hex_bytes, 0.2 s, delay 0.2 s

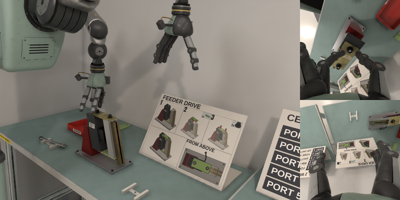R 96 127 905, 0 100 0, -71 0 70, 126, tips 0 -75 145, 23 74 147, 0 74 147, -23 74 147. L -204 361 1111, 0 100 0, 23 0 97, 26, tips 0 23 145, 23 -103 129, 0 -20 146, -23 -100 132. Base. Camera 598, 2 28 96, 100 -6 0

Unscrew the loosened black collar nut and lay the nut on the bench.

800800800800800800000800800800800800800800800800800800800808808841800800800CBC800800800800800800800800800800800800800800800
